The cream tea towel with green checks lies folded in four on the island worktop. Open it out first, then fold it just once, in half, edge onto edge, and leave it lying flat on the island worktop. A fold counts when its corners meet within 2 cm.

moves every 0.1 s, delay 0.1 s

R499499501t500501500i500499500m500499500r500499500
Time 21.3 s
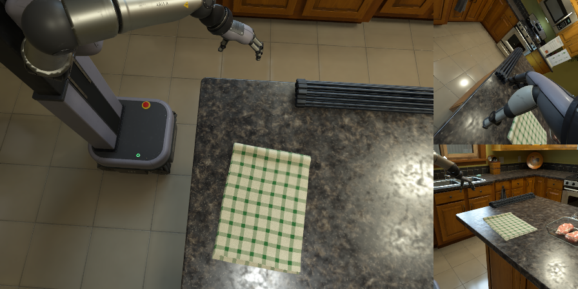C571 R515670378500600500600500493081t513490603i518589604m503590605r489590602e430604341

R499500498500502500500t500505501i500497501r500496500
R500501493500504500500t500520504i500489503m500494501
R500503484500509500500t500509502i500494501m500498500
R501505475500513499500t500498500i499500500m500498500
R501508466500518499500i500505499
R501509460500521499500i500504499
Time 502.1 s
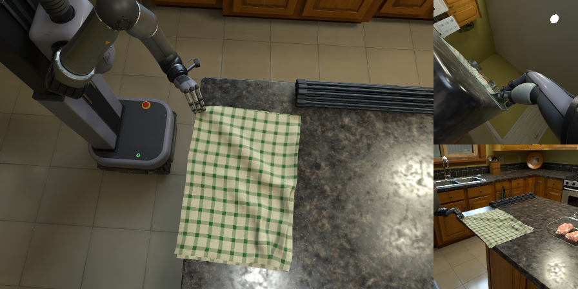C571 R487710354540554426528416454000t515540605i518546607m503539606r489538602e444636380

R496502501492502496500e509514508
R497501501
hold
hold
hold
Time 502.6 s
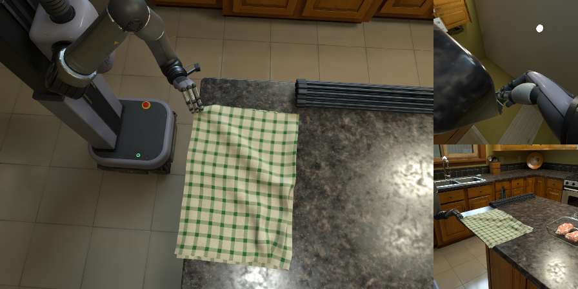C571 R486710354541543420522410463000t515540604i518546607m503539606r489538602e448642384

R500499500t505540473i497473486
R501497499t503529483i498480490m501494495r500504500
R501495498500501500500t499505496i499497498m500506498r499512500
R501494498t498485500i500509499m500513500r500514500
R501494498t498480500i500512499m500514500r500510500
R501494498t498478500i500509498m500514500r501509500
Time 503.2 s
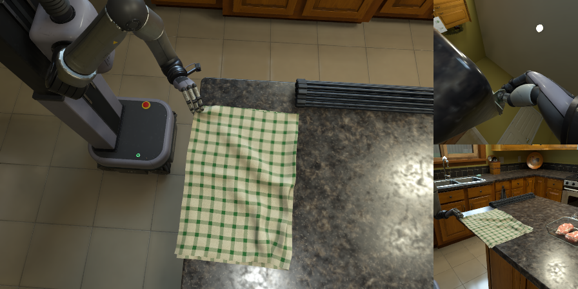C571 R486709354540543419522410462000t514537604i518550606m503547605r489550602e447641383

Rt499488500i500504499m500507500
R500497499t500496501i500499500m500502500
R500499500t500498501
hold
R499500503
R497499505
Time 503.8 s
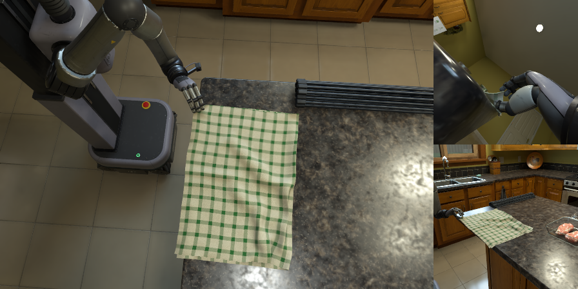C571 R486708353540543419522410462020t513523604i518556606m503556605r490556602e446640383

R495499509
R493499512t499498501
R491498515e500500501
R491497517t499497501i500501500m500501500r500501500e501500498
R490495518t500498500e500498498
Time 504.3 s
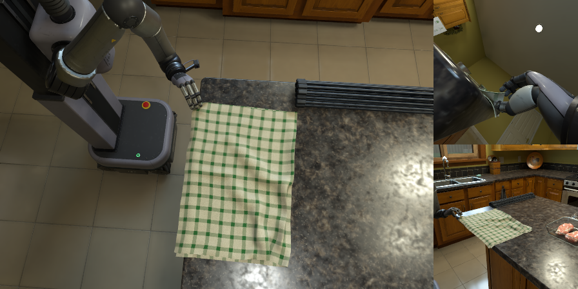C571 R484708357540543419522410462021t512522605i518556606m503556605r490556602e446640384

R490492519501500501500i500502500m500502500r500502500
R491487517503500502500m500501500
R492482514507500504500t501501500e480478495
R495479509511500507500e471470489
R497477506514500508500
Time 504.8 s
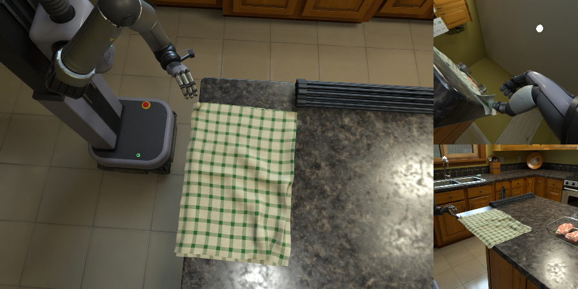C571 R481704364539547421524412459025t512520605i518558606m503558605r490558602e443636383

R499479503513500508500
R499483502511500507500
R500489501
hold
hold
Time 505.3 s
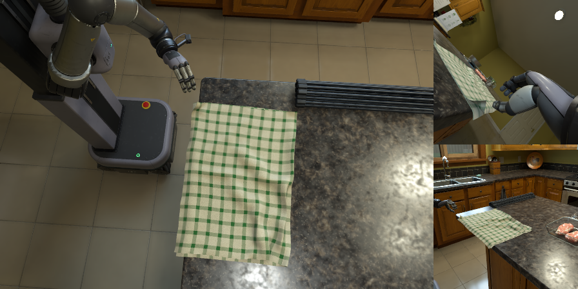C571 R480697365533563430532423446024t513521605i518558606m503558605r490558602e433626375

hold
hold
R504499495503499501500t500492500i500507500m500507500r500507500
R510497487505499502500t500484500i500516500m500516500r500513500
R519494474510497505500t500476500i500523500m500522500r500520500
R527491463514496506500t500476499i500522500m500523500r500520500
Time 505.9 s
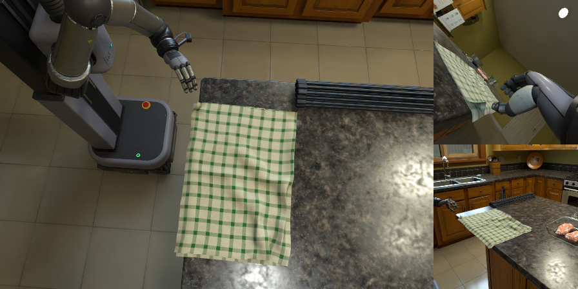C571 R481696364533566432534425443035t513516605i518564606m503564606r490564602e432625372

R533489454517495508500m500517499r500516499e481494435
R537488450519494509500i500508499r500510499e479500430
R539488447519494509500t500497499r500506500e478507431
R540489446519494509500m500501500r500503500e480513436
R540492446519494509500
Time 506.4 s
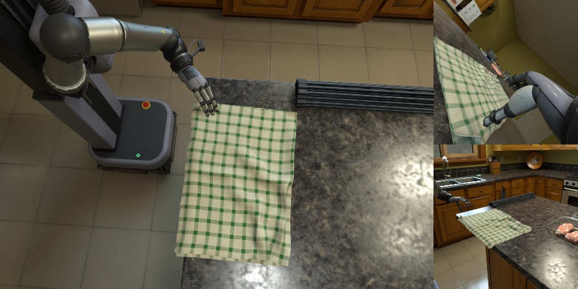C571 R494693347528583452546445430081t513492604i518587605m503588605r490587602e425623347

R540496446518494509500
R540502447516494508500
R540507447513495507500
R540512448512496507500e516528473
R540513448512496507500e521531477
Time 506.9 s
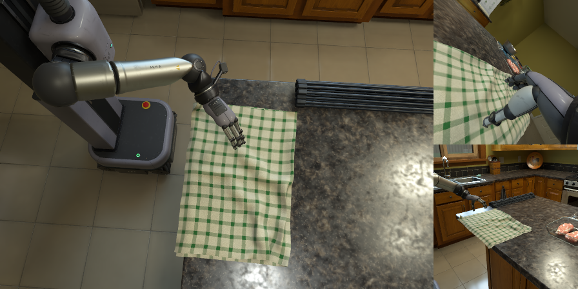C571 R511693325519595476557470424081t513491604i518587605m503588605r490588602e422632328

R540515448512496507500e525533482
R539515448512496507500e529535487
R536517452511496506500e531537492
R531518459510496506500
R523521471
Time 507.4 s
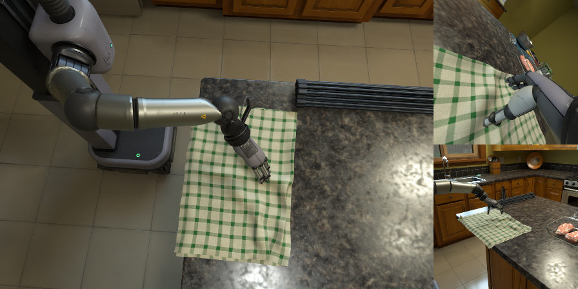C571 R527699304508599494563490423081t513491604i518587605m503588605r490588602e433645321

R514522482
R507519492501500500500
R502515497
hold
hold
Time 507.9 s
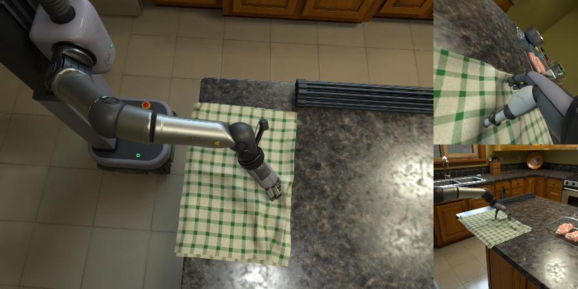C571 R533707296505600500565497424081t513491604i518587605m503588605r490588602e440654321

hold
hold
hold
R499501501
R499503502
R500504501
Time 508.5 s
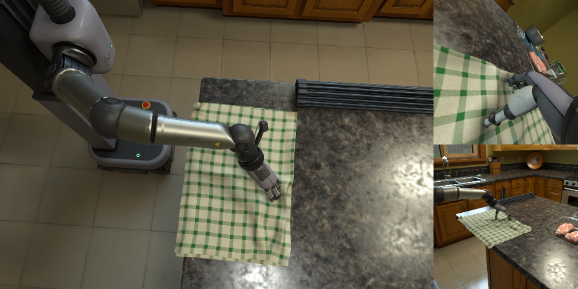C571 R533709296505600500565497424081t513491604i518587605m503588605r490588602e441654321

R500504501
R500504501
R499504501
R499504501
R499505501
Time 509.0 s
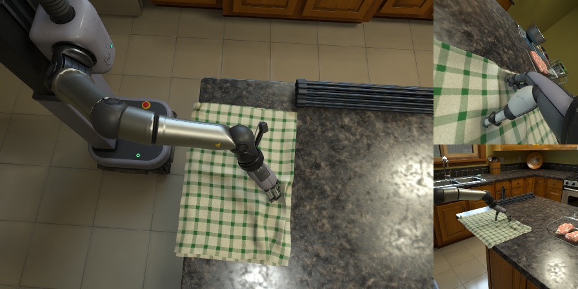C571 R533711296505600500565497424081t513491604i518587605m503588605r490588602e441655321

R499499501
hold
hold
hold
hold
Rt500501500
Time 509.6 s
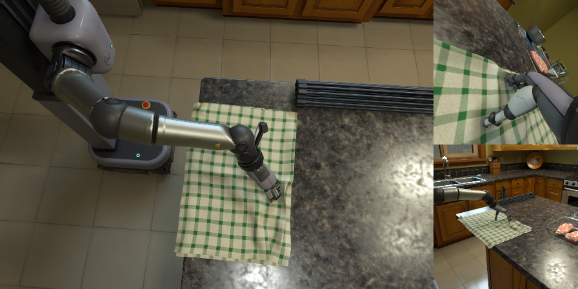C571 R533711296505600500565497424081t513491604i518587605m503588605r490588602e441655321

hold
R502500500
R504500499
R508500498
R512500497t500502500
R514500496
R515500496t500504500
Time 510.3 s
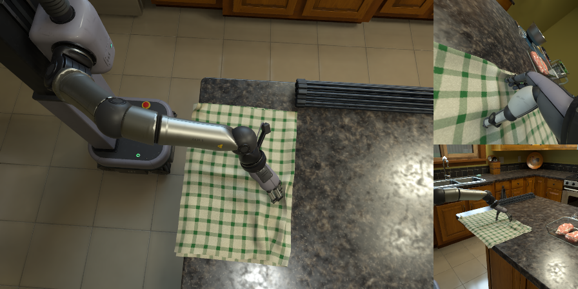C571 R535711295505600500565497424081t512491603i518587605m503588605r490588602e443657322

R513500496t501504501
R511501497499499499500
hold
hold
hold
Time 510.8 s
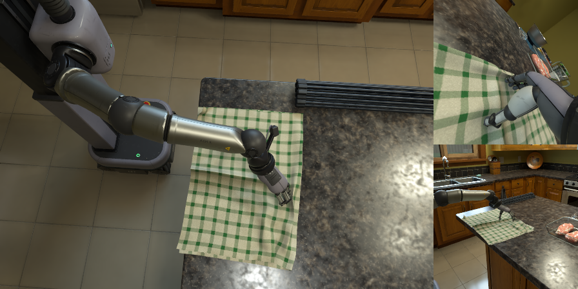C571 R540711293505600500566497425081t512492603i518587605m503588605r490588602e448661326

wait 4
Rt502504500
hold
hold
R501501500
hold
hold
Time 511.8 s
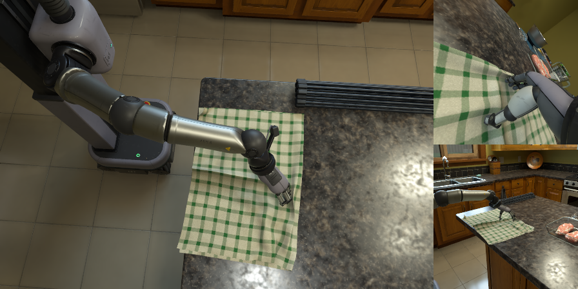C571 R541711293505600500566496425081t513494603i518587605m503588605r490588602e449662326

Rt501502501
hold
Rt501502501
hold
hold
R500501501
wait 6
R498494499
R496488497
R489479489500499500500
R481474482500496500500t499498500
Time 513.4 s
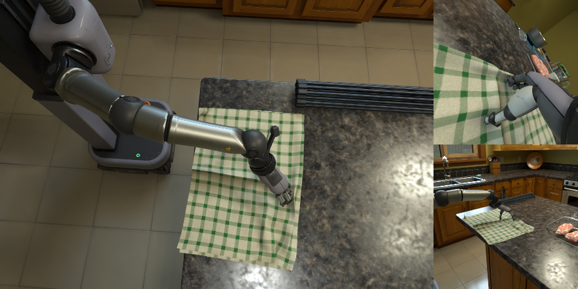C571 R541710293505600500566496425080t514495604i518587605m503588605r490588602e448661326

R470476471500494500500t499496500
R463481462500492500500
R458488457500491500500
R457494456500492500500
R458501458
